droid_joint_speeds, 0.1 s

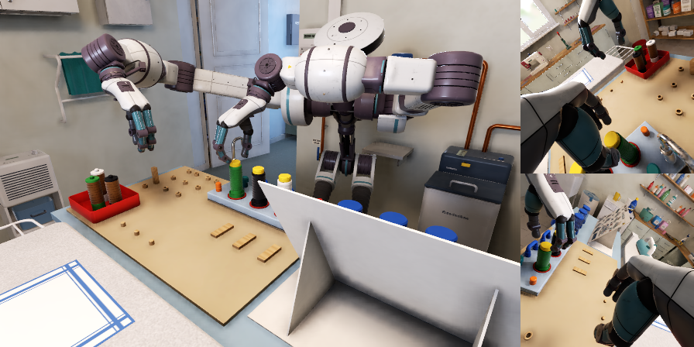R joints -28 118 78 77 126 -77 -47, 791 -435 232, 0 0 -100, 47 88 0, 55, tips 21 21 153, 30 96 155, 6 95 155. L joints 143 15 -89 108 72 -72 69, 655 -222 174, 1 -3 -100, -86 50 -2, 46, tips 21 -25 153, 30 -91 154, 5 -92 154. Torso joints 281. Base. Camera 1444 192 479, -85 -36 -38, -38 92 -2

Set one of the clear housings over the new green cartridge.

[0.04, 0.02, 0.02, -0.02, 0.00, -0.04, 0.02, 0.54, 0.000, 0.000, 0.000, 0.000, 0.000, 0.000, 0.000, 0.000, 0.000, 0.14, 0.03, 0.06, -0.10, 0.24, -0.08, -0.18, 0.51, 0.000, 0.037, 0.000, 0.000, -0.037, 0.000, 0.000, -0.032, 0.000, -0.027, 0.000, 0.000, 0.00]
